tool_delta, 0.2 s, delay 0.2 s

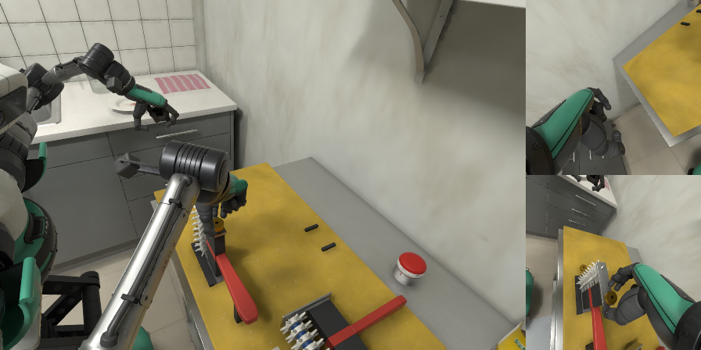R -67 393 383, 1 100 -1, 14 1 99, 37, tips 15 20 124, 24 73 125, 6 73 125, -10 40 66, -21 39 59. L -278 403 741, 0 100 0, -87 0 -49, 28, tips 16 -17 107, 16 -77 107, 6 -44 74, -10 -40 66, -22 -39 60. Base. Camera 613, 3 59 81, 100 -6 0

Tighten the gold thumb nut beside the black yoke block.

R498500499499500389497t500502500i500498500m500498500r500500500l500500500 L500500500500500500499t500500500i500501500m500500500r500500499l500500500 B500500500
